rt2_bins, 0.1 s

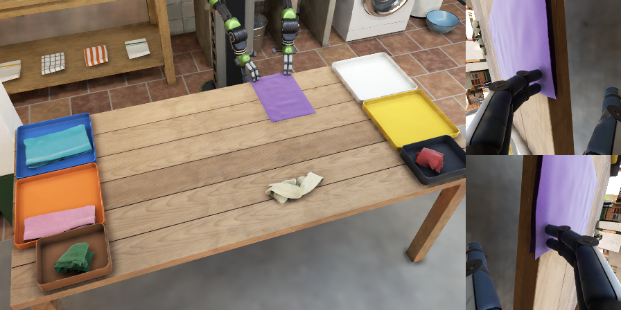R 519 -92 6, 74 26 -62, 58 21 79, 91, tips 0 -97 132, 12 11 147, -12 11 147. L 523 90 7, 74 -28 -62, -58 22 -79, 90, tips 0 97 133, 12 -10 147, -12 -10 147. Base. Camera 2173 -738 1393, -64 21 -74, 31 95 0

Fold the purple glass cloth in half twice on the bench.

0 128 128 128 128 128 128 74 128 128 128 128 128 128 128 128 128 128 128 128 128 128 128 86 128 120 133 128 128 128 128 128 128 128 128 128
